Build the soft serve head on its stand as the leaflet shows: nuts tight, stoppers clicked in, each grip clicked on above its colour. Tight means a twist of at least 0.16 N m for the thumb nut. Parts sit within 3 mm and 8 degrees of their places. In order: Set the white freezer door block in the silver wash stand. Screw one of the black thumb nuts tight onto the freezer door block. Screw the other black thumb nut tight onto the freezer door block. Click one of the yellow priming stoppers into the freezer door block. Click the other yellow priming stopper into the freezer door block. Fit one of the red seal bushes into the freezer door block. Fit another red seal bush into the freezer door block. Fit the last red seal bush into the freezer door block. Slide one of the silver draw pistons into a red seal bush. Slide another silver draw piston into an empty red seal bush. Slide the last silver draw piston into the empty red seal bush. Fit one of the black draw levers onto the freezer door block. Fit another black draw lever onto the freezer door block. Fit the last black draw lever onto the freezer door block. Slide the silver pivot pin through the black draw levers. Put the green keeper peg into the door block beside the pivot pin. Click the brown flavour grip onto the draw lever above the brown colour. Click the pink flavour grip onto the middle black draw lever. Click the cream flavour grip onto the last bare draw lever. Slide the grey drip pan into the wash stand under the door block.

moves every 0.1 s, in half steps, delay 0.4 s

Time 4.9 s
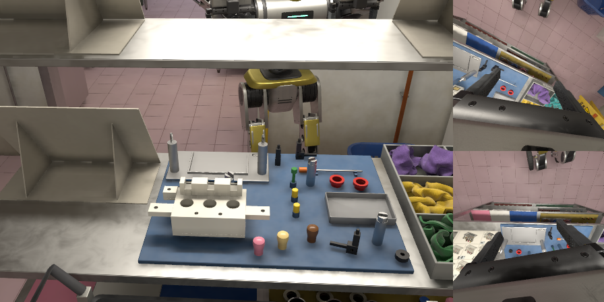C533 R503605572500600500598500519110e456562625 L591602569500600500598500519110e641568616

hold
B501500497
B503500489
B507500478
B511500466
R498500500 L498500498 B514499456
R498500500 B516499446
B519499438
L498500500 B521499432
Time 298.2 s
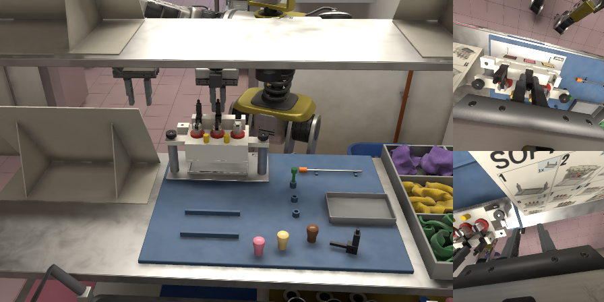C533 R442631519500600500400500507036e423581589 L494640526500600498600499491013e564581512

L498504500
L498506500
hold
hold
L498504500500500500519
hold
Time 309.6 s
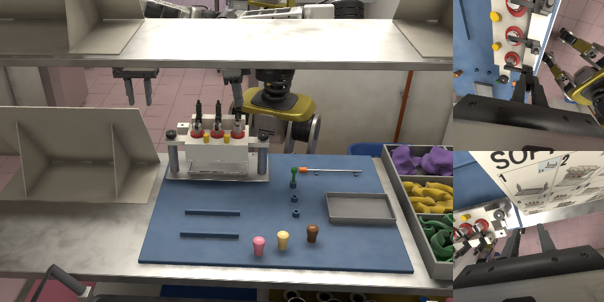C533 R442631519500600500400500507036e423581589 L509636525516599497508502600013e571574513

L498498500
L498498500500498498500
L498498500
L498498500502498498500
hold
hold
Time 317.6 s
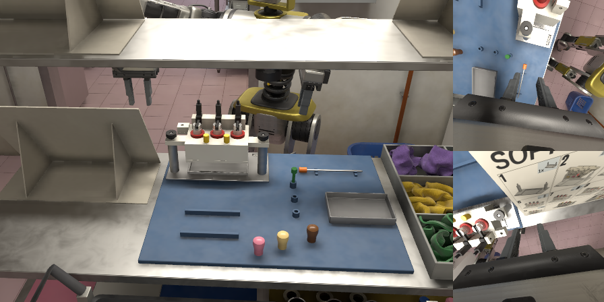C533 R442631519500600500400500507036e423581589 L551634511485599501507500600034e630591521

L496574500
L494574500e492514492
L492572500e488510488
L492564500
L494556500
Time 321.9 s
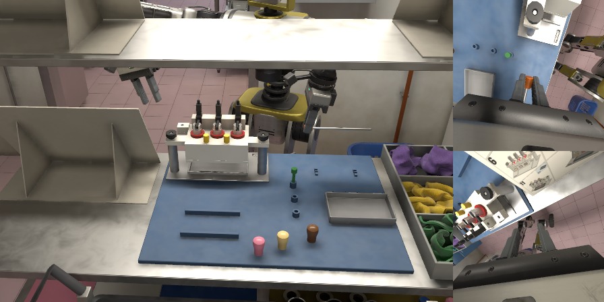C533 R446641543533593487415536539036e410595621 L553643508482598501507500600014e633595522

R503506516500506492500 L500474498
L500488500
R500502502
hold
R500500500
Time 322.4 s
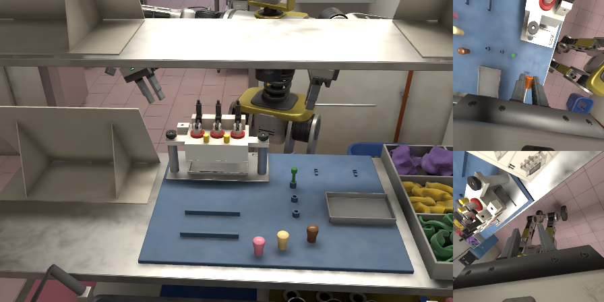C533 R448644551543589483425546547036e410601631 L553628508482598501507500600014e631590522

B500500499
B500500490
B500500475
R498500502 L498500500 B500500457
B500500444
R498500502 L498500500 B500500436
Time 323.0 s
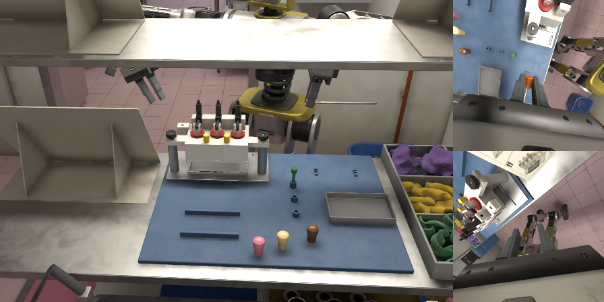C533 R448644552544588483425546548036e410601633 L553627508482598501507500600014e630590521

B500500435
B500500440
B500500451
B500500466
B500500483
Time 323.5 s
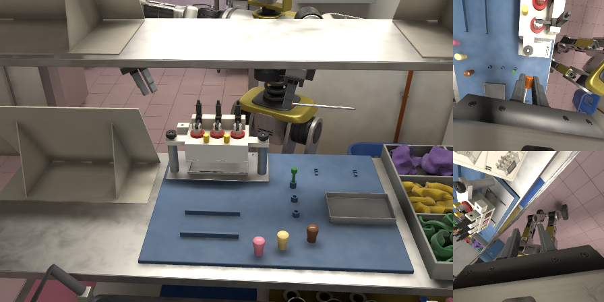C533 R440644568541588476434546559036e415601653 L536627507483598504523500597014e615590508

R502500498
L502500500
hold
hold
hold
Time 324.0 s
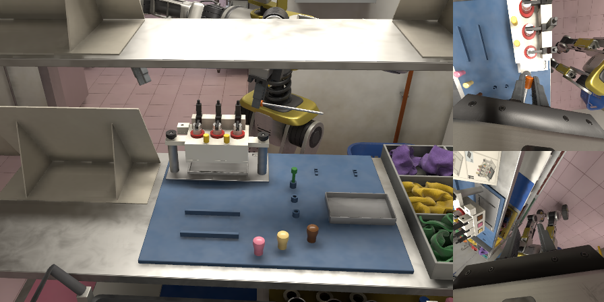C533 R434644584536588470444547569036e423601672 L519627509484598507538500592014e598590497

L492500502
L482500505500498500500
L462500511500494500500
L443498516500492500500
L427498520500490500500
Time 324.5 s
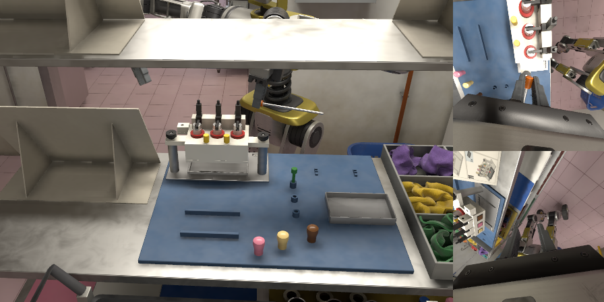C533 R434644584536588470444546568036e423601671 L520627509484598507538500593014e598590498

L417500521500488500500
L411500521500488500500
L411498521498488502500e414470505
L411496523498488502500e416470511
L413494523500488502500e415476515
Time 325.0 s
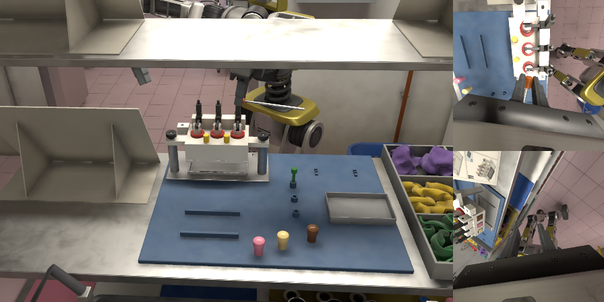C533 R434644584536588470444546568036e423601671 L503627513484599505530500595014e582584495

L413498521500488500500
L411500519500488502500
L411502519498488502500
L411502521498488502500
L409502519500490500500
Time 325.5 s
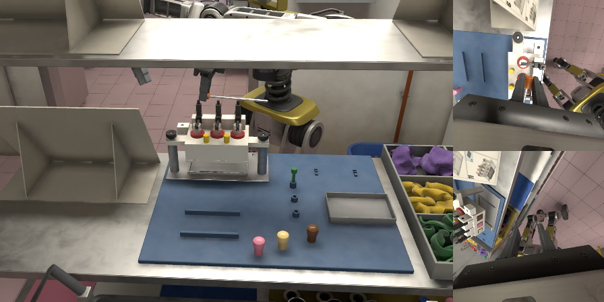C533 R434644584536588470444546568036e423601671 L482627518483599504521500598014e563578497

L409502517500494500500
L409502515500496502500
L410500513500496502500
L412502513500496502500
L416504513500496502500
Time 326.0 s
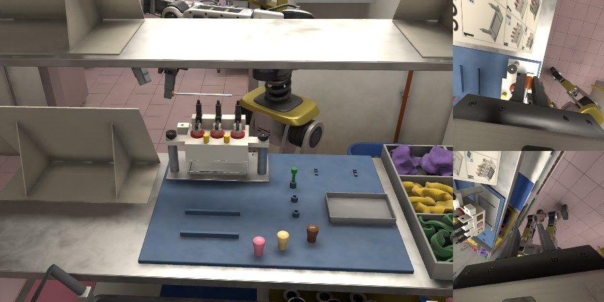C533 R434644584536588470444546568036e423601671 L456627524483599501510500599014e535578507

L428510512
L444516508500498500500
L466532503
L484544501
L494550500
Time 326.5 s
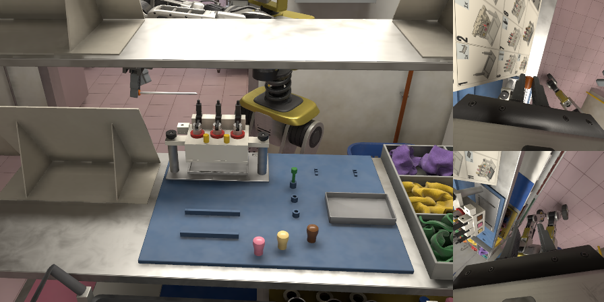C533 R434644584536588470444546568036e423601671 L433628528483598501507500600014e514584524

L500552502
L502550502
L504548500
L504536498
L502524498
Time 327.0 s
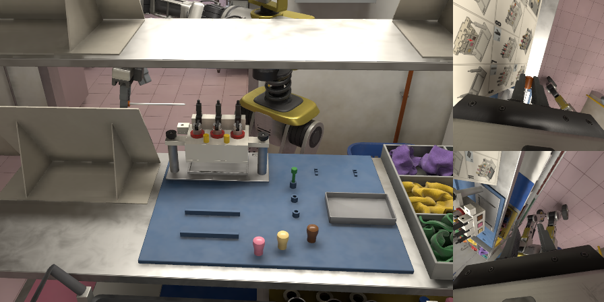C533 R434644584536588470444546568036e423601671 L428638529483598501506500600014e510589528

L500510500
hold
hold
hold
L506500500
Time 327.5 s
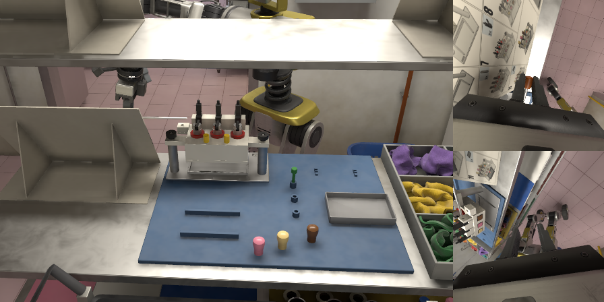C533 R434644584536588470444546568036e423601672 L429648529483598501506500600014e511594524

L510498500
L512498498
L512498500
L514500500
L514500500
L512500500
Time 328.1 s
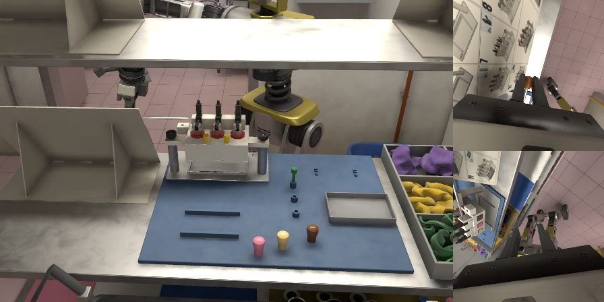C533 R434644584536588470444546568036e423601672 L430648529483598501506500600014e512593523

L512500500
L514500500
L514500500
L512498500e510488494
L510498500
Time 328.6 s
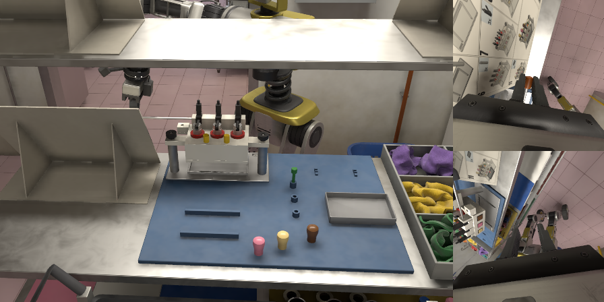C533 R434644584536588470444546568036e423601672 L434648529482598501507500600014e515592519

hold
hold
hold
L506500498
L512500498
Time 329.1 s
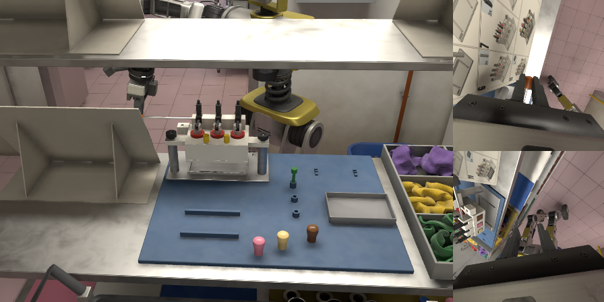C533 R434644584536588470444546568036e423601672 L437648529482598501507500600014e518590517

L516500499
L516500501
L516500499
L516500499
L518500499
L518500499
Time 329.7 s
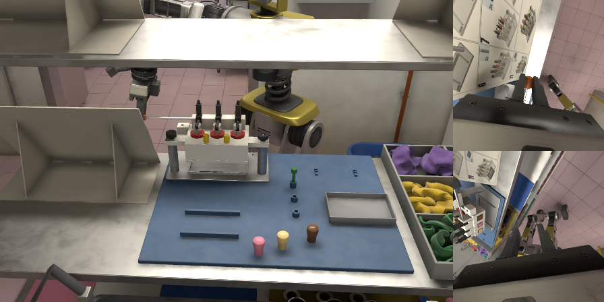C533 R434644584536588470444546568036e423601671 L439648529483598501507500600014e520589515

L516500499
L516500499
L516500499
L516500499
L516498499
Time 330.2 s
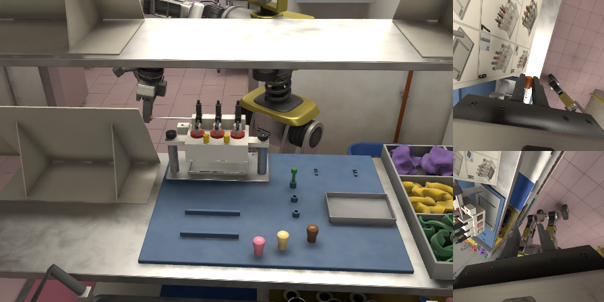C533 R434644584536588470444546568036e423601671 L444648528482598501506500600014e524588512

L516498501
L516498499
L516500499
L516500499
L514500498
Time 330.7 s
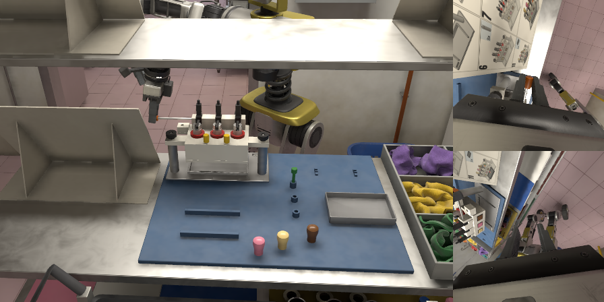C533 R434644584536588470444546568036e423601672 L448648528483598501506500600014e527587510

L508500500
hold
hold
L506500500
L512500500
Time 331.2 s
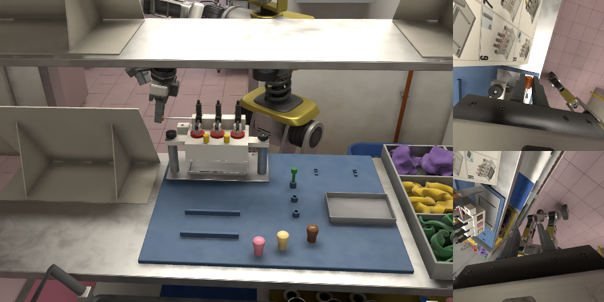C533 R434644584536588470444546568036e423601672 L452648528482598501506500600014e530586507

L516500499
L518500499
L518500499
L518500499
L518500499
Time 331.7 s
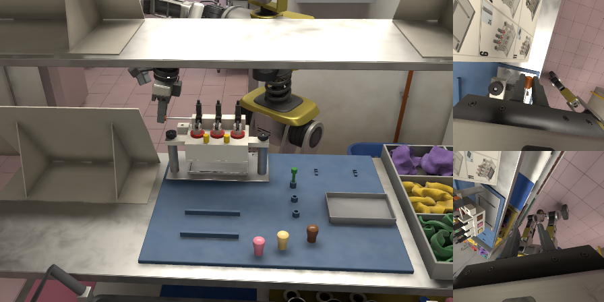C533 R434644584536588470444546568036e423601671 L454648528482598501507500600014e532585506

L520500499
L520500501
L518500501
L518500501
L518500501
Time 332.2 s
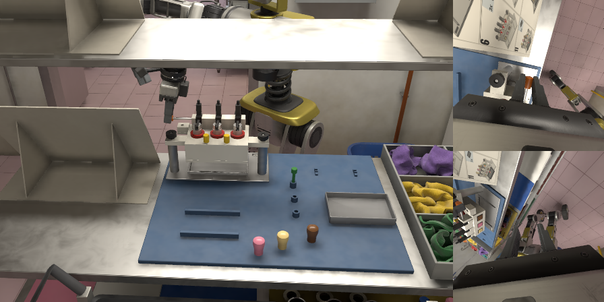C533 R434644584536588470444546568036e423601672 L459648527482598501506500600014e536584504

L518500501
L518500501
L518500501
L520500501
L518500501
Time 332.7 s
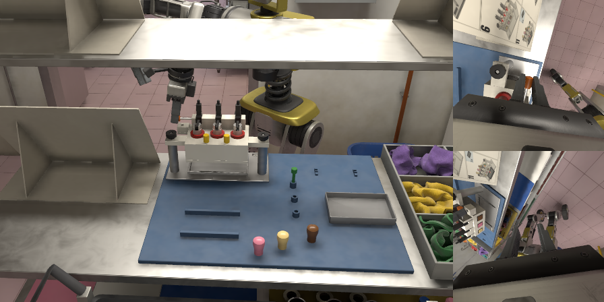C533 R434644584536588470444546568036e423601671 L463648527482598501507500600014e540584502

L514500500
L508500500
hold
hold
L504500500
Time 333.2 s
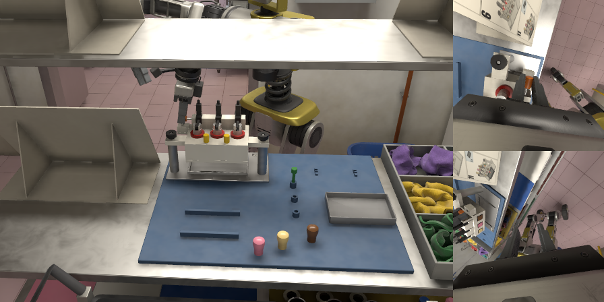C533 R434644584536588470444546568036e423601671 L468648527482598501507500600014e544583500

L506500500
L508500500
L508500500
L508500500
L508500500
L508500500
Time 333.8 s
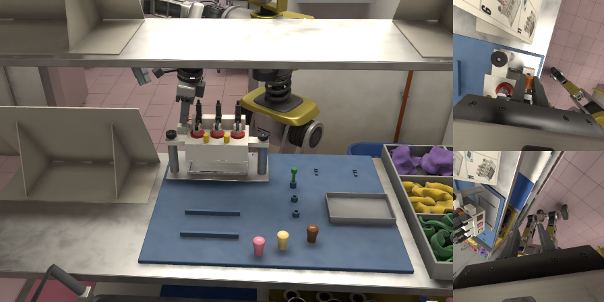C533 R434644584536588470444546568036e423601672 L469648527483598501507500600014e545583500

L506500500
L504500500
hold
hold
L502500500500500500518
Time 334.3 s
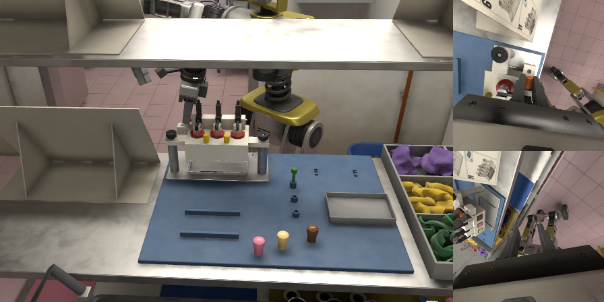C533 R434644584536588470444546568036e423601672 L471648526483598501507500600014e547583499

hold
hold
hold
hold
hold
L500492500
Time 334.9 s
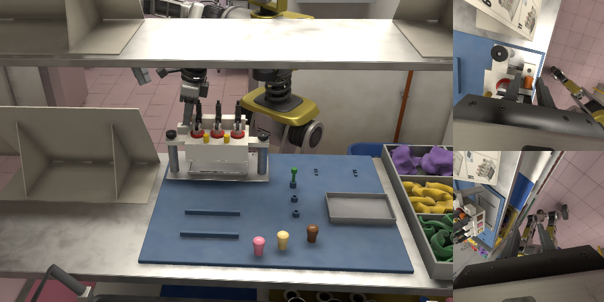C533 R434644584536588470444546568036e423601671 L472648527483598501507500600032e547583499

L500480500
L500464500
L498450500
L498444498e506472510
L498444498
L498444500
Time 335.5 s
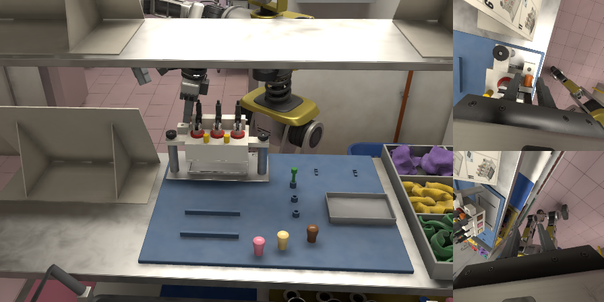C533 R434644584536588470444546568036e423601671 L472646527483598501507500600032e548582499

L500448502
L512462496
L526476489500500498500
L547492479500500496500
L561502474500502494500
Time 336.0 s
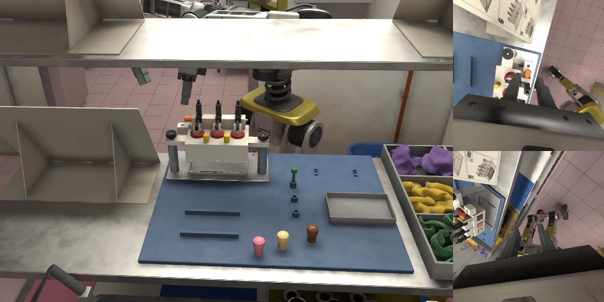C533 R434644584536588470444546568036e423601671 L472630526483598501507500600032e549575502

L577506466498500494500
L589508461498500492500
L595510459500500492500e586514487
L595512459500500492500e588518493
L597510457500500492500e588524497
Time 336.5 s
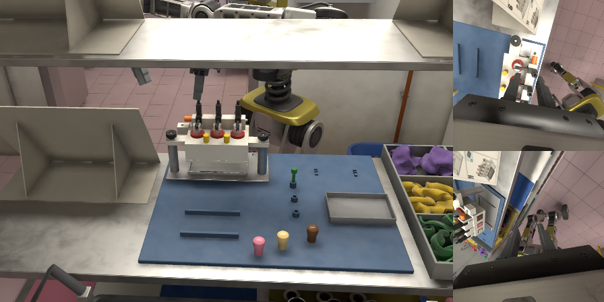C533 R434644584536588470444546568036e423601672 L482627522485599501507500600032e557575500

L599510457500500490500e588530499
L599508457500500490500e586532505
L595510459498500492500e582534511
L585512461498500492500
L577516464498500492500
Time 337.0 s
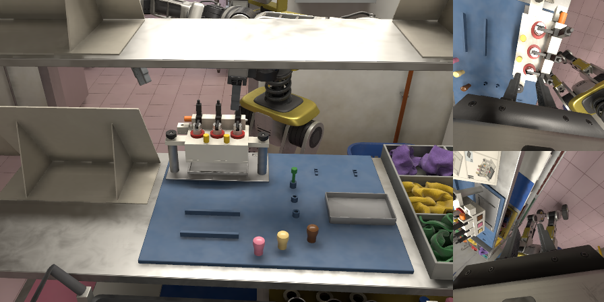C533 R434644584536588470444546568036e423601672 L508629510492600501507500600032e581580497

L567528466500500494500
L561542468500500496500
L553556472
L543562477
L531562481
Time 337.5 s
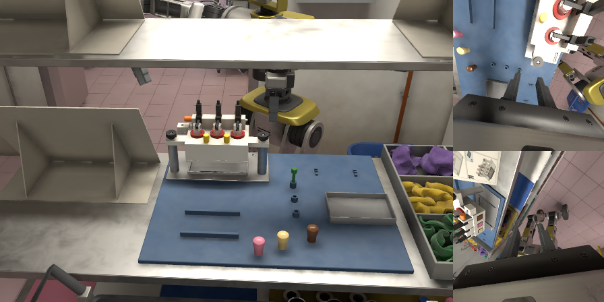C533 R434644584536588470444546568036e423601672 L531633500498600500507500600032e601590499

L522558487
L516560491
L512560494
L506560496
L500554498
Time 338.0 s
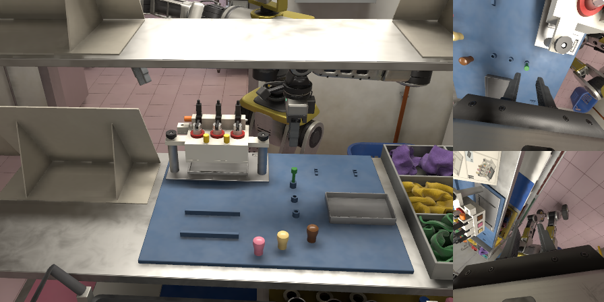C533 R434644584536588470444546568036e423601672 L543648494499600500507500600032e613601503

L498540500
L498524502
L498510502
hold
hold
